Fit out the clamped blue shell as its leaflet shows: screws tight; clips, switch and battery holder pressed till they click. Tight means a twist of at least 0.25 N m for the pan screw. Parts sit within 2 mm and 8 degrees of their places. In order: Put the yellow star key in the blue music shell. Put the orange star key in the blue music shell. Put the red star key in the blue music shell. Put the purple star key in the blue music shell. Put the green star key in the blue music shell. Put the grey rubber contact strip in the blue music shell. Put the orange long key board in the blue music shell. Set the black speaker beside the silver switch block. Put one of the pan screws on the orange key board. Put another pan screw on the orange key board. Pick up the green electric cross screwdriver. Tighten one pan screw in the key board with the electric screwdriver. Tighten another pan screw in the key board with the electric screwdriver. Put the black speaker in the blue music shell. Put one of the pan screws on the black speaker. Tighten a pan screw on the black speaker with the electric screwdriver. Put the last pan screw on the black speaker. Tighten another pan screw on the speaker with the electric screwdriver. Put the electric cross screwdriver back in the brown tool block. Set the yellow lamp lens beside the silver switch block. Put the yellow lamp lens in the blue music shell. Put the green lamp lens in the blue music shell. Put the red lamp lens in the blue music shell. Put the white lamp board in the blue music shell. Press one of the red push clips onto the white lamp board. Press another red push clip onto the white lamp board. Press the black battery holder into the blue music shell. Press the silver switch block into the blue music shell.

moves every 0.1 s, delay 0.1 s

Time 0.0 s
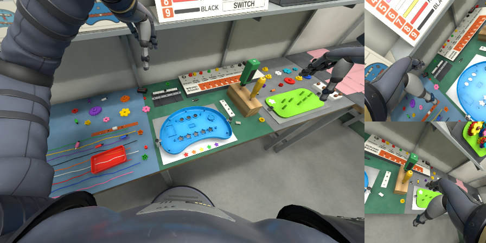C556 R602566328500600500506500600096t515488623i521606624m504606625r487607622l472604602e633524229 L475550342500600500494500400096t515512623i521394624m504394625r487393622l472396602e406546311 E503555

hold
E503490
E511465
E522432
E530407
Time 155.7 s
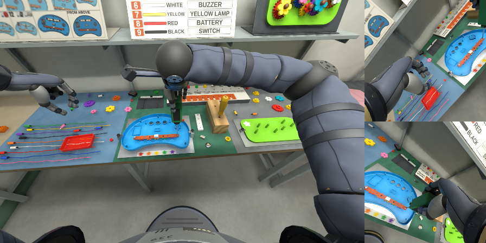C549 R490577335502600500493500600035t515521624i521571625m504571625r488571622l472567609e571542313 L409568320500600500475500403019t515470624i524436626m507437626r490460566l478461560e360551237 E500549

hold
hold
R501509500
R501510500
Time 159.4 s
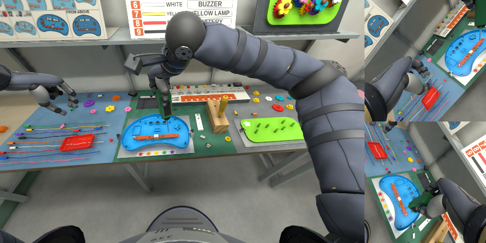C549 R477567332501600501437500577034t522522624i520572626m503570625r488567620l472567609e567540313 L408568320500600500475500403019t515470624i524436626m507437626r490460566l478461560e360551237 E500549

R452495495
R452497496500498501500e456494500
R452500496500498501500e458487496
R457504496t497542483i501474492r501495499e464480492
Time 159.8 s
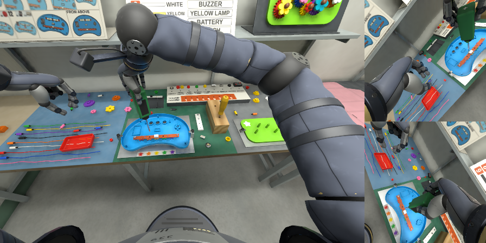C549 R456566330501600500435501576035t518521624i520572626m503571625r487569621l472567609e548536313 L409568320500600500475500403019t515470624i524436626m507437626r490460566l478461560e360551236 E500549

R464508497500499501500e471480491
R477511499e483485493
R489513500500499501500i499476492e493488495
R497510501
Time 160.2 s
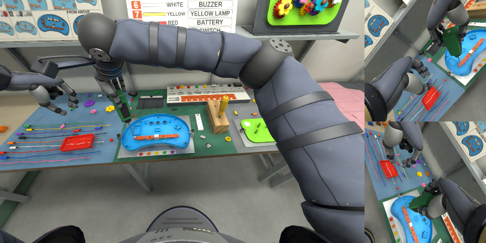C549 R442570329501600500434501575035t515520624i522571626m504571625r488571621l472567609e539529310 L409568320500600500475500403019t515470624i524436626m507437626r490460566l478461560e360551237 E500549

R500506501
hold
hold
hold
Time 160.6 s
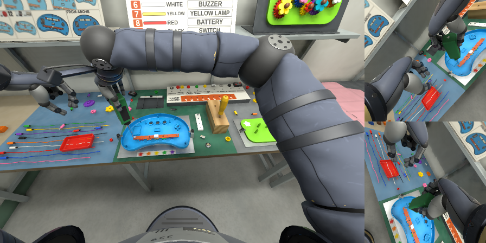C549 R441572329500600500433500575035t515520624i522571625m504571625r488571621l472567609e539529310 L408568320500600500475500403019t515470624i524436626m507437626r490460566l478461560e360551237 E500549

hold
hold
R499500498502500498500
R497501497504500496500
hold
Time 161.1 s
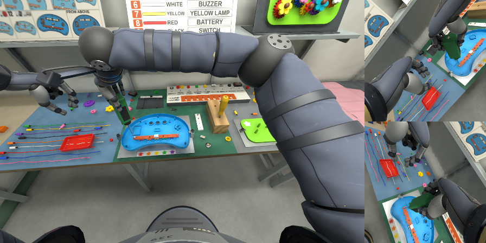C549 R441573329503600502433500574035t515520624i522571625m504571625r488571621l472567609e537528309 L408568320500600500475500403019t515470624i524436626m507437626r490460566l478461560e360551237 E500549

R499500499t502543482r500493498
R501501500
R501503500
R501502500
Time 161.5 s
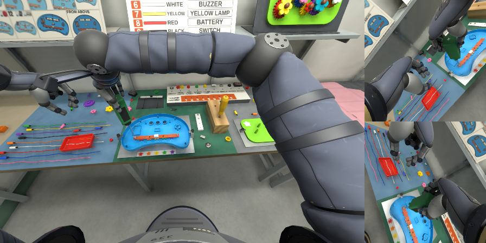C549 R441574329504600503433500575035t515520624i522571625m504571625r488571621l472567609e537529309 L408568320500600500475500403019t515470624i524436626m507437626r490460566l478461560e360551237 E500549

R500502499
hold
R501500499
hold
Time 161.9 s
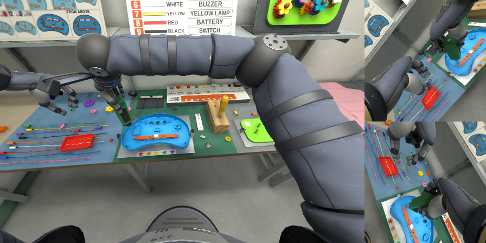C549 R441575329504600503433500575035t515520624i522571625m504571625r488571621l472567609e537529309 L408568320500600500475500403019t515470624i524436626m507437626r490460566l478461560e360551237 E500549

Rt503543482i498477492r501494498
hold
hold
R500501500
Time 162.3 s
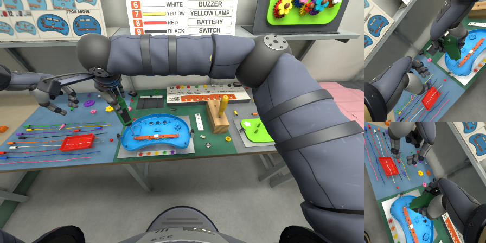C549 R441575329504600503433500575035t515521624i521571625m503571625r488571621l472567609e537529309 L408568320500600500475500403019t515470624i524436626m507437626r490460566l478461560e360551237 E500549

R500503500
R500505500
R501507499
R501508500
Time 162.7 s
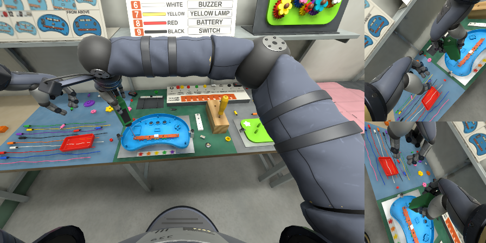C549 R441576329503600503433500575035t515521624i521571625m503571625r488571621l472567609e537530310 L408568320500600500475500403019t515470624i524436626m507437626r490460566l478461560e360551237 E500549

R501509501
hold
R501509501
hold
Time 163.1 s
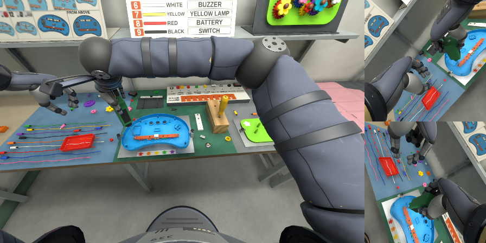C549 R441576329503600504433499574035t515520624i521571625m503571625r488571621l472567609e537530310 L408568320500600500475500403019t515470624i524436626m507437626r490460566l478461560e360551237 E500549

R501510501t504543482r500495499
hold
hold
hold
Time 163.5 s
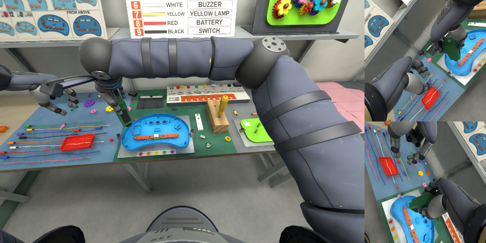C549 R441576329503600504433499574035t515521624i521571625m503571625r488571621l472567609e537530310 L408568320500600500475500403019t515470624i524436626m507437626r490460566l478461560e360551237 E500549

hold
R501509501500501499500
R501510501
hold
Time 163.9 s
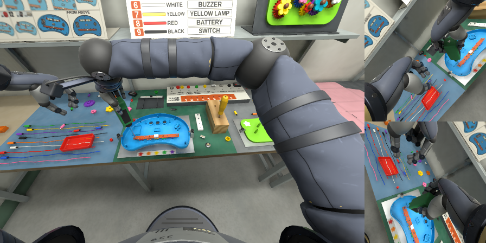C549 R441576329503600504434499575035t515521624i521571625m503571625r488571621l472567609e537530310 L408568320500600500475500403019t515470624i524436626m507437626r490460566l478461560e360551237 E500549

hold
hold
R501509501
R501510501
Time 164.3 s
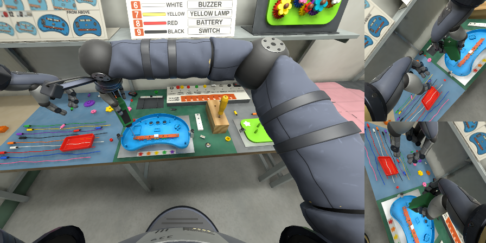C549 R441577329503600504434499575035t515521624i521571625m503571625r488571621l472567609e537530310 L408568320500600500475500403019t515470624i524436626m507437626r490460566l478461560e360551237 E500549

hold
hold
hold
R501510501
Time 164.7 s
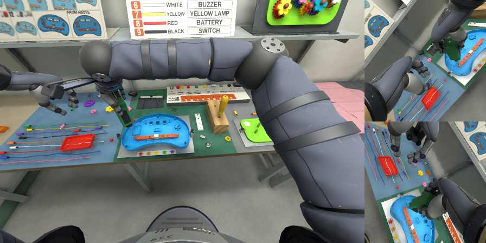C549 R441577329503600504434499575035t515521624i521571625m503571625r488571621l472567609e537530310 L408568320500600500475500403019t515470624i524436626m507437626r490460566l478461560e360551237 E500549

hold
hold
R501510501
hold
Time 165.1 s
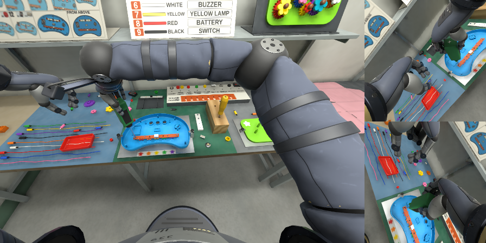C549 R441577329503600504433499575035t510520624i521570625m504572625r488574621l472567609e537531310 L408568320500600500475500403019t515470624i524436626m507437626r490460566l478461560e360551237 E500549

Rt510544482r500494499
R502510502499502499500t514544483i499480494
R500500502500500500500t518545483i499483495
Rt522546483m500486496r499491499
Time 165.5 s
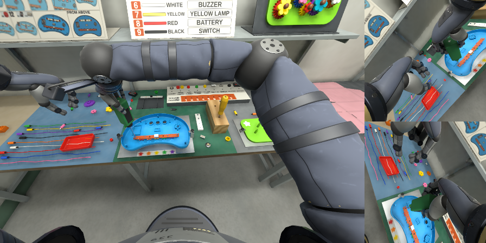C549 R441577329503600505432499573035t503519623i522566624m504572625r488577621l472567609e537531310 L408568320500600500475500403019t515470624i524436626m507437626r490460566l478461560e360551237 E500549

hold
Rt522546482
Rt523546481
R500501500500502500500
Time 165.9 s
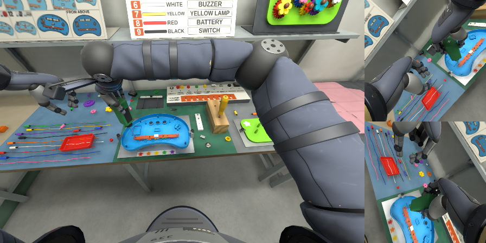C549 R440577329503600505431499573035t505519623i522567625m505572625r487577621l472567609e537531310 L408568320500600500475500403019t515470624i524436626m507437626r490460566l478461560e360551237 E500549

R501500500500495500500t524546481i498483494m499485495
R502500499500488500500
R502500498500484500500
R501501497500483500500t520546480i498480493r501492498
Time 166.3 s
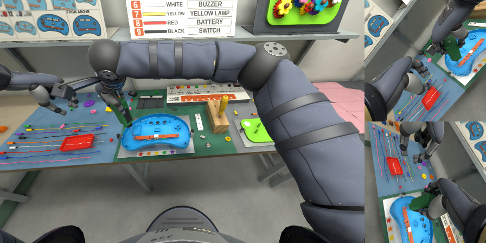C549 R441577328502600505420499559036t513520624i521570625m505572625r487574621l472567609e541534311 L408568320500600500475500403019t515470624i524436626m507437626r490460566l478461560e360551237 E500549

R501501497500482500500
R501501498500483500500t514544481i499476493e508504502
R501501499500490500500
Rt507542482i499474491r500496500
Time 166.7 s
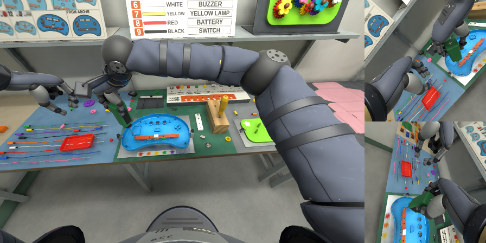C549 R441577328501600505407499538035t523522624i521573626m504571625r487570620l472567609e543536312 L408568320500600500475500403019t515470624i524436626m507437626r490460566l478461560e360551237 E500549

R501501500500501500500t504541483i499472491
hold
Rt503541483i500473491r501495499
hold
Lt500504501i500495501m499502498
Rt502541483 Lt500516502i498482502m499513487
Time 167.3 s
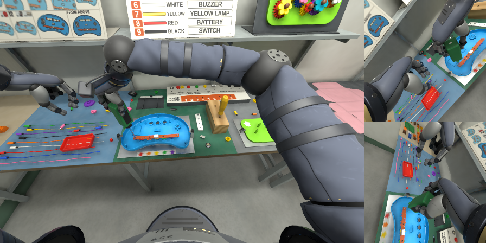C549 R442577328501600505407499538035t522522624i521572625m504571625r487569621l472567609e544536313 L408568320500600500475500403019t515470624i524436626m507437626r490460566l478461560e360551237 E500549

Lt500530501i496469501m499519470
Rt501541483 Lt500536498i493466497m500518460
Lt500528497i493476496m501508467
Rt500541483 Lm501501479
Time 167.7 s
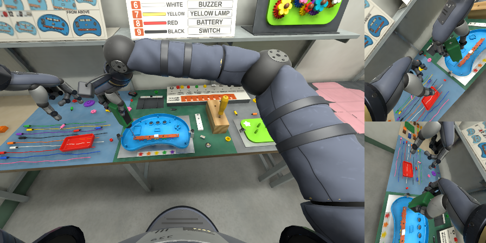C549 R442577328501600505407499538035t522522624i521572625m504571625r487569621l472567609e544536313 L408568320500600500475500403057t515502625i519402626m505457590r490460566l478461560e360551237 E500549

hold
Rt499541483 Lm500499496
Lm500499498
R500501501500500500500 Lt500492501i500503501
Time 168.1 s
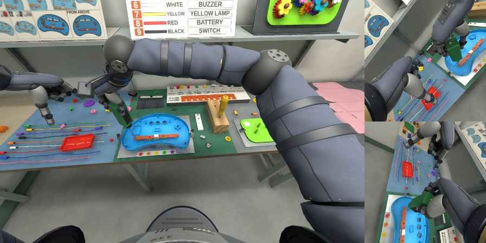C549 R442577328501600505408499538035t521522624i521572625m504571625r487569621l472567609e544536313 L408568320500600500475500403071t515512623i516395624m506457575r490460566l478461560e360551237 E500549

R501501500500496500500t498541483 Lt500485501i499511501m500500499
R501500500500492500500 Lt500485498i499512501
R501498500500494500500e502499500 Lt500487493i500514497
R500496500e501491498 Lt500487485i500512489
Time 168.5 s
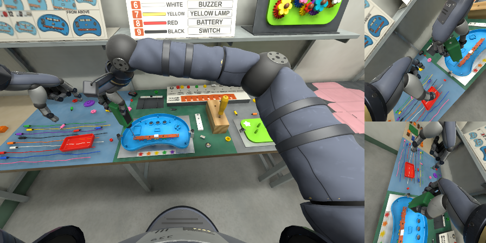C549 R442577328501600505405499531035t520522624i521572625m504571625r487569621l472567609e544537313 L408568320500600500475500403047t515495622i515408625m506456574r490460566l478461560e360551237 E500549

R500492500t497541483r501495499e500487497 Lt501489485i501513483
R500488499e499487497 Lt501488489i501510486
R501485499500501500500e500488497 Lt501489495i501510493
R503483499500502500500e502488497 L501500500t500497499i500501499
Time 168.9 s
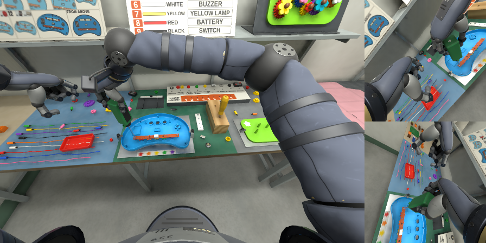C549 R442573328501600505405499531035t519521624i521572625m504571625r487570621l472567609e544532312 L408568320500600500475500403024t516480607i516424608m506456574r490460566l478461560e360551237 E500549

R511480499500504500500t497542483r501494498e510486497 L506502502t500498499i501504499m500500498r500500498l501499499
R522476498500506500500e520484497 L512504504i501505500m500500501r499500500l501500500
R536478498500508500500e533485497 L522507507t501498500m500500501r499500500
R548484498499510500500e544487496 L532509509i500503500m500500501r500500501
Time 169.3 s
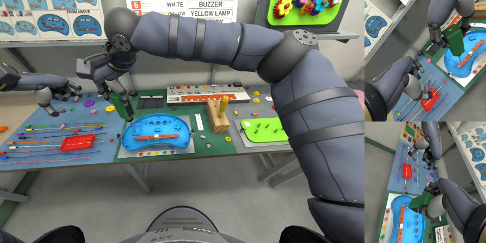C549 R451565327501600505408499539035t516521624i521571625m504571625r488571621l472567609e553526310 L413570322500600500475500403019t516478606i517430608m506457574r490460566l479461559e360552242 E500549

R554491498499511500500i499476492 L542513511i500501499
R555494498499511500500 L548516513t500497499i500503498m500500498r500500498l500500499
R555497498499511500500 L551518513t499501500i500501500m500500499r500500499l500499500
R556498497499510500500 L551519511t500499500i500499501m500500501r500500501
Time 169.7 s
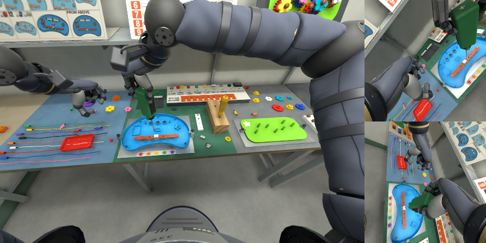C549 R471562326501600504414499552035t515521624i520571625m504571625r488571621l472567609e569524308 L430575327500600500475500403016t517476606i517432607m506456573r490460565l479461559e363557256 E500549

R556498496500510499500 L551520509501502500500m500500501r500500501l500500501
R556498495500511499500 L551520508501503500500i500499500
R555498495499511500500 L550520506501503500500
R555498497499510500500 L549521505501504500500e530513537
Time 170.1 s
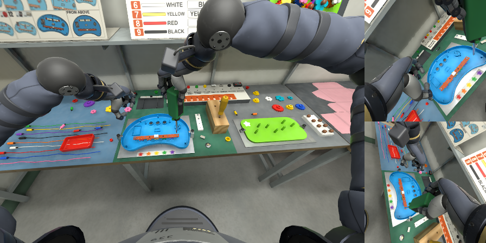C549 R495562324501600503424499565035t515521624i520571625m503571625r488571621l472567609e590525302 L452584331500600500472500404017t517475607i517431608m506456574r490460566l478461560e373565277 E500549

R554498498499510499500 L549522502501504500500e530513533
R553498498499511499500 L550522500501504499500e534515531
R553498498499511500500 L549523497501504499500e537516528
R553498498499510500500 L548524496501504500500
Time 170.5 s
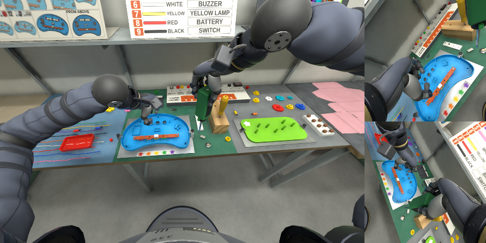C549 R521561323501600502436499577035t515521624i520571625m503571625r488571621l472567609e613530286 L476595331500600501466501406017t517475607i517431608m506456574r490460566l478461560e391572295 E500549

R553498497499510500500 L549524495501504500500
R553497497500511500500 L549524495501504499500
R553497497500511500500e527512460 L549523495501504499500
R553496497499510499500e524512460 L549522494501504499500
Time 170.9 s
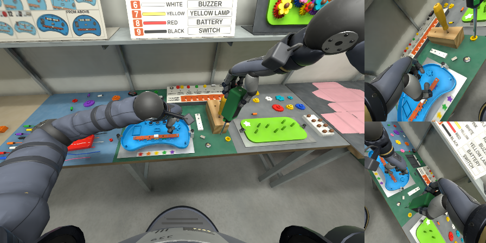C549 R541561322501600501448499585035t515521624i520571625m503571625r488571621l472567609e623535274 L494604330501600502461502408017t517475607i517431608m506456574r490460566l478461560e404578302 E500549

R553496497499510499500e520514462 L548522494
R552497498499511500500e517515463 L547523494
R552497497500511500500 L545527495
R552497496500510500500 L542530495
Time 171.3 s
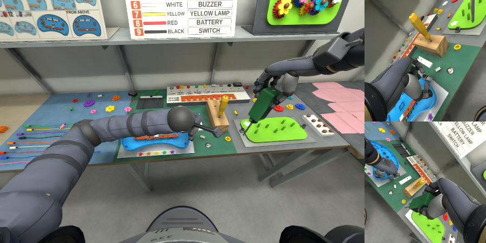C549 R566560321500600500464500593035t515521624i520571625m503571625r488571621l472567609e634543253 L517616327501600502459503409017t517475607i517431608m506456574r490460566l478461560e427586307 E500549

R548497497500509500500 L534530496e530513499
R540499498499508500500 L525529497e521511497
R530499499499506499500 L514525498
R521498499500504499500 L506520498
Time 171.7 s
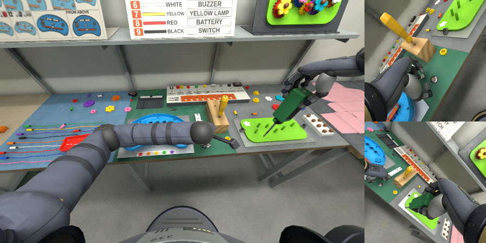C549 R584560320500600499475501597035t514521624i520571625m503571625r488571621l472567609e636548242 L529628326501600503459503409017t517475607i517431608m506456574r490460566l478461560e437591306 E500549

R514498498500503500500 L502513499
R508498499500502500500 L500508499
R504499500 L499504500
hold
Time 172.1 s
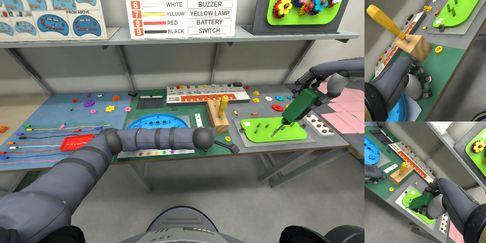C549 R589560320500600499478501597035t514521624i520571625m503571625r488571621l472567609e637549240 L529632326501600503459503409017t517475607i517431608m506456574r490460566l478461560e437594305 E500549

Rt502543482
R499498499
hold
hold
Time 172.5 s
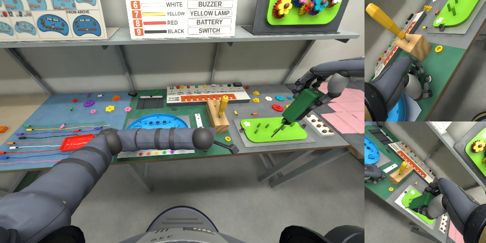C549 R589560320500600499478501597035t515521624i520571625m503571625r488571621l472567609e637549240 L529632326501600503459503409017t517475607i517431608m506456574r490460566l478461560e437594305 E500549

hold
L499501500500501500500
L499503501
L500505500500501500500
L500506500
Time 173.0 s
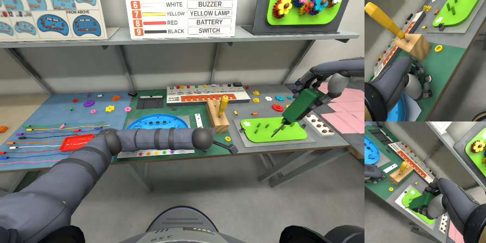C549 R589560320500600499478501597035t515521624i520571625m503571625r488571621l472567609e637549240 L529633326501600503458503409017t517475607i517431608m506456574r490460566l478461560e437594305 E500549

L500506500
L500504500
L500502499
hold
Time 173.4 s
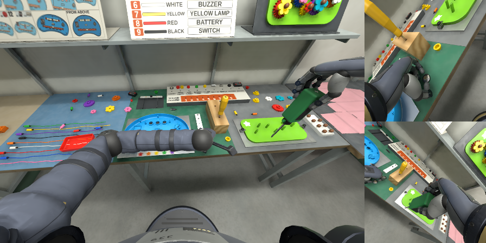C549 R589560320500600499478501597035t515521624i520571625m503571625r488571621l472567609e637549240 L529636326501600503457503410017t517475607i517431608m506456574r490460566l478461560e437595304 E500549

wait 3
Lt500495500i500505500
Rt503543482
hold
Li500503500
